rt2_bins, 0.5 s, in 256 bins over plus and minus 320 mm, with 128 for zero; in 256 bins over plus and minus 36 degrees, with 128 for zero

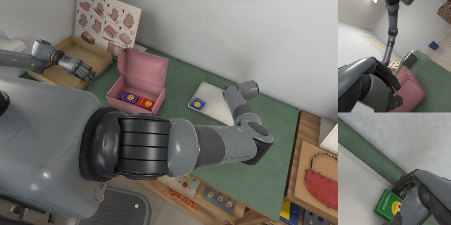R 629 -535 19, 1 -1 -100, 96 -29 1, 63, tips 16 6 123, 27 87 125, 6 86 124, -16 87 121. L 501 172 111, 3 -61 -79, 28 77 -57, 10, tips 17 -34 124, 25 -60 124, 6 -60 124, -14 -60 121. Base. Camera -66 -271 773, 58 6 -81, 19 -98 7

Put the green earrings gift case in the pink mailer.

0 128 128 128 128 128 128 152 128 133 128 127 122 128 128 122 128 129 122 128 128 128 128 128 128 128 228 128 128 128 128 128 128 128 128 128 128 128 128 128 128 128
